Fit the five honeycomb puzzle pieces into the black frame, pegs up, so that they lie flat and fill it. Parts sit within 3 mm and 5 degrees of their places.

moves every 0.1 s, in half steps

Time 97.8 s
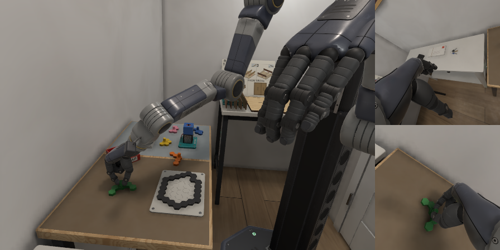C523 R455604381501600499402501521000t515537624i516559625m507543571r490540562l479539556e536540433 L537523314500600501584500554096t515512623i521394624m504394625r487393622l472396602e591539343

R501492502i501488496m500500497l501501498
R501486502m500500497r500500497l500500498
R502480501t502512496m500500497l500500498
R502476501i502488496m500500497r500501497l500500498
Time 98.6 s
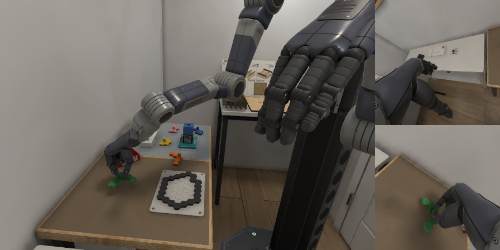C523 R456596381501600499401501515000t515537624i516558625m507544564r490541557l478541552e537541434 L537523314500600501584500554096t515512623i521394624m504394625r487393622l472396602e591539343

R517492499500476500500m500501499r499501499l500501499
R521496498500470500500
R522496496498468499500
R521496498498470499500r500502499
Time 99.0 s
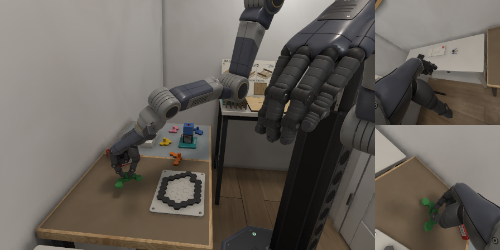C523 R460595381501600499400501493000t515537624i516558625m507545563r490542556l478542551e541543439 L537523314500600501584500554096t515512623i521394624m504394625r487393622l472396602e591539343

R521498498500470500500
R521498498500468500500
R519498497500468500500
R521498498500470500500
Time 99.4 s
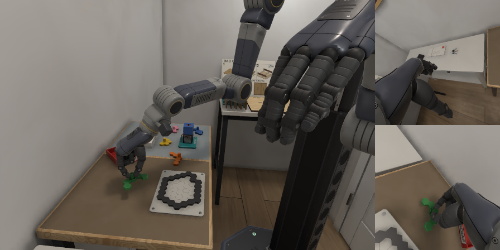C523 R464595380501600500405501469000t515537624i516558625m507545563r490543556l478542551e545545443 L537523314500600501584500554096t515512623i521394624m504394625r487393622l472396602e591539343

R521496498498470499500
R521498498498470499500
R519498499500470500500
R521498498500470500500
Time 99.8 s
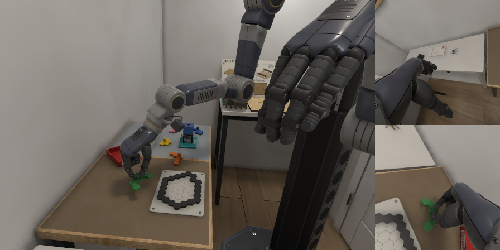C523 R469595380501600500415501448000t515537624i516558625m507545563r490543556l478542551e548545446 L537523314500600501584500554096t515512623i521394624m504394625r487393622l472396602e591539343

R521498498500470500500
R521498498500468500500
R521498498500468500500
R521498498500470500500
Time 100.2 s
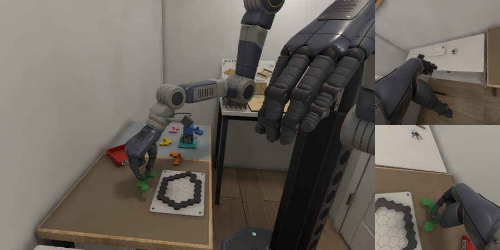C523 R473594379501600500430501429000t515537624i516558625m507545563r490543556l478542551e550546447 L537523314500600501584500554096t515512623i521394624m504394625r487393622l472396602e591539343

R521498500500470500500
R521498498498468499500
R521498498498468499500
R521498498500470500500
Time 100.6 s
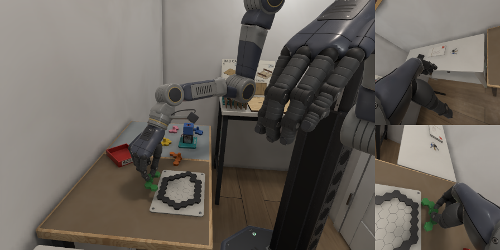C523 R478594378501600500449500414000t515537624i516558625m507545563r490543556l478542551e550546448 L537523314500600501584500554096t515512623i521394624m504394625r487393622l472396602e591539343

R521498498500470500500
R519496497500470500500
R521496500501470498500
R521498500501470498500
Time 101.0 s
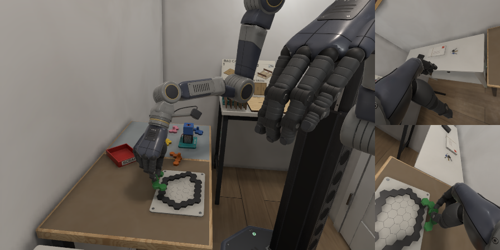C523 R482594378501600501470501405000t515537624i516558625m507545563r490543556l478542551e549546449 L537523314500600501584500554096t515512623i521394624m504394625r487393622l472396602e591539343

R521498498500470500500
R521496498500468500500
R521496498500468500500
R522498496500470500500
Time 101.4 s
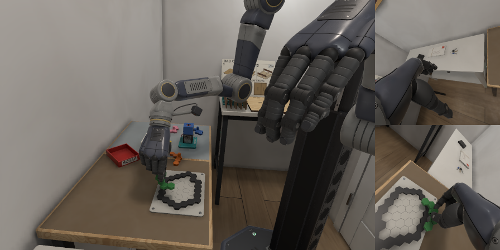C523 R486593377501600501494501400000t515537624i516558625m507545563r490543556l478542551e546545448 L537523314500600500584500554096t515512623i521394624m504394625r487393622l472396602e591539343

R521498498498470499500
R521498498498470499500
R521498498500470500500
R521498498500470500500e475494499
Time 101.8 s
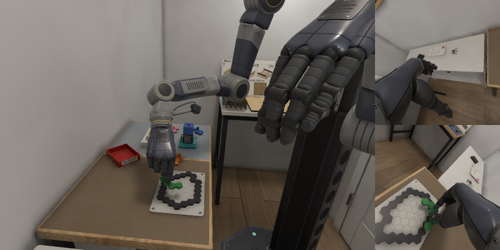C523 R491593376500600501517500402000t515537624i516558625m507545563r490543556l478542551e544545448 L537523314500600500584500554096t515512623i521394624m504394625r487393622l472396602e591539343

R519498497501470498500
R517502499501474498500
R513508499500482500500
R510514501500490500500
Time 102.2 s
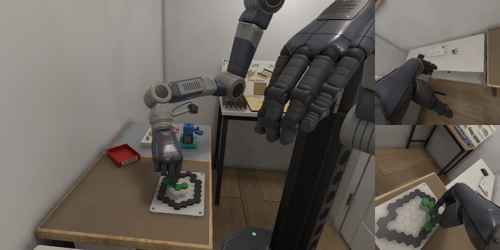C523 R494595376501600501534501406000t515537624i516558625m507545563r490543556l478542551e540544447 L537523314500600500584500554096t515512623i521394624m504394625r487393622l472396602e591539343

R506518502500494500500
R502522501
R500520500
R500514500
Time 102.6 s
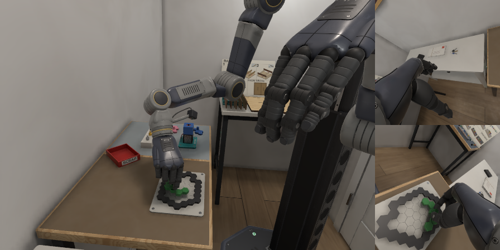C523 R494599376501600501536501407000t515537624i516558625m507545563r490543556l478542551e540543447 L537523314500600500584500554096t515512623i521394624m504394625r487393622l472396602e591539343

R501506502
hold
hold
hold
R501500502
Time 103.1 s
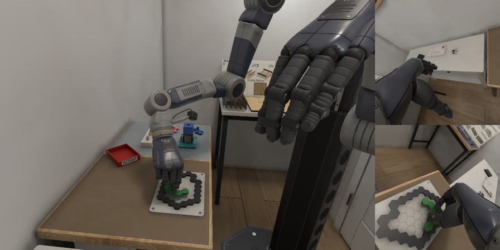C523 R494600376501600501535501407000t515537624i516558625m507545563r490543556l478542551e540543447 L537523314500600500584500554096t515512623i521394624m504394625r487393622l472396602e591539343

R503502503500498500500
R503504503
hold
hold
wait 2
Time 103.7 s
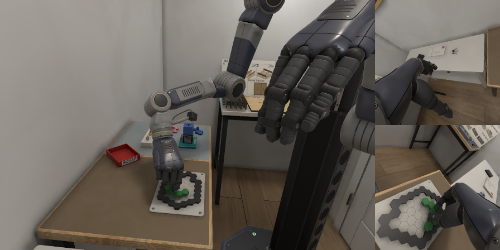C523 R494601377501600501536501407000t515537624i516558625m507545563r490543556l478542551e540543447 L537523314500600500584500554096t515512623i521394624m504394625r487393622l472396602e591539343

R504500501498498499500
R504502501496498499500
R501502502
R501502502
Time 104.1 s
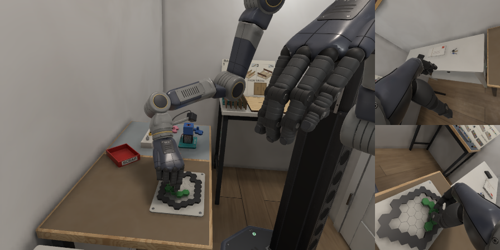C523 R494601377501600499537499407000t515537624i516558625m507545563r490543556l478542551e540543447 L537523314500600500584500554096t515512623i521394624m504394625r487393622l472396602e591539343

R502504501
R502504501
R501502502
R501502502
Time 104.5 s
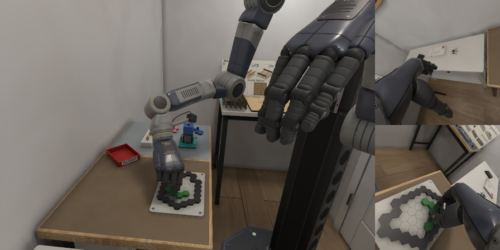C523 R494602377502600499537499407000t515537624i516558625m507545563r490543556l478542551e540543447 L537523314500600500584500554096t515512623i521394624m504394625r487393622l472396602e591539343

hold
R502502501
hold
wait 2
R500500500
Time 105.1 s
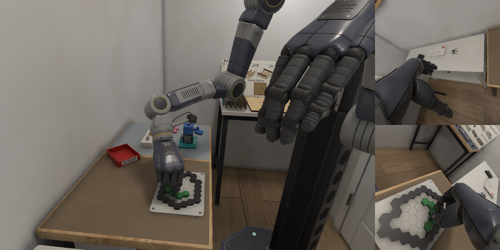C523 R494603377501600499537499407000t515537624i516558625m507545563r490543556l478542551e540543447 L537523314500600500584500554096t515512623i521394624m504394625r487393622l472396602e591539343

R499500502500498500500
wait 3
Rt501506498i501494498
Rt501500500i500499500
Rt500498500i500502500
Rt500497500i500503500
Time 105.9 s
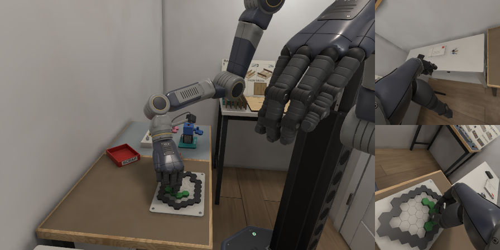C523 R494603377502600499538499407001t516536624i516559625m507545563r490543556l478542551e539543447 L537523314500600500584500554096t515512623i521394624m504394625r487393622l472396602e591539343

Rt500496500i500504500
Rt500494500i500506500m500500502r500499502l500499501
Rt499494500i499504500m500499505r500496504l501497503
Rm500499504r500499505l500499504
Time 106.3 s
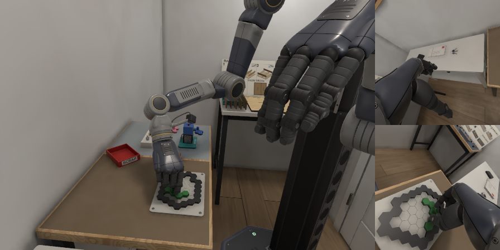C523 R494603377502600500538499407008t516531624i516564625m507545564r490543557l478541551e539543447 L537523314500600501584500554096t515512623i521394624m504394625r487393622l472396602e591539343

Ri499501500m500498505r500499503l500499503
Rm499498504r500501505l500501504
Rm499498504l501499504
Rm500500502l501499504
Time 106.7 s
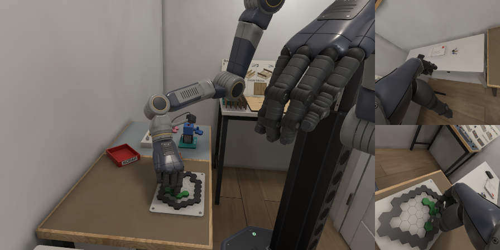C523 R494603377502600500538499407011t515528624i515566625m506541570r490541563l478540557e539543447 L537523314500600500584500554096t515512623i521394624m504394625r487393622l472396602e591539343

Rm500501502r500500502
hold
Rm500501502r500499501
R502496501r500499501
R502490501
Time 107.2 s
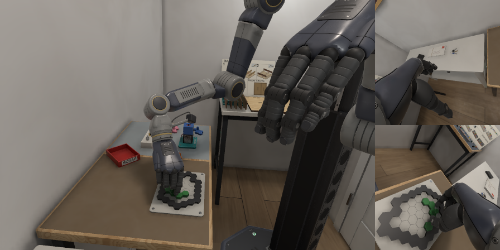C523 R494602377502600499538499407011t515528624i515566625m507542573r490541566l479539559e539543447 L537523314500600500584500554096t515512623i521394624m504394625r487393622l472396602e591539343

R502480501m500501501
R502472501
R503472505
R503474513502500501500
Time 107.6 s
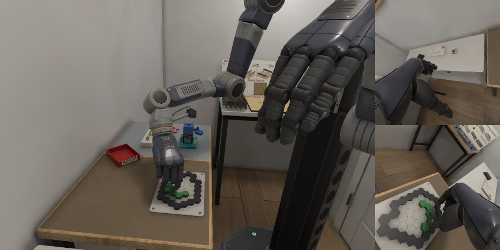C523 R494597377501600499538499407012t515528624i515566625m507543574r490540566l479539559e540544447 L537523314500600501584500554096t515512623i521394624m504394625r487393622l472396602e591539343

R503478528
R504486545500502500500
R505494557
R504496566500502500500
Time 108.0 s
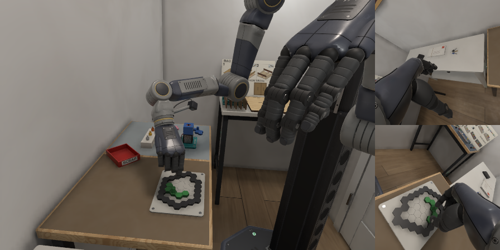C523 R495594386501600500537499407012t515528624i515566625m507543574r490540566l479539559e545545450 L537523314500600501584500554096t515512623i521394624m504394625r487393622l472396602e591539343

R505496570
R507496572502502501500
R505496572
R503498569
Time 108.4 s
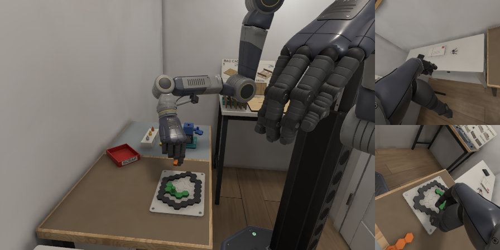C523 R495594402501600500535500407012t515528624i515566625m507543574r490540566l479539559e552546453 L537523314500600501584500554096t515512623i521394624m504394625r487393622l472396602e591539343

R505498570502502501500
R505498570
R505498570
R504500568500502500500
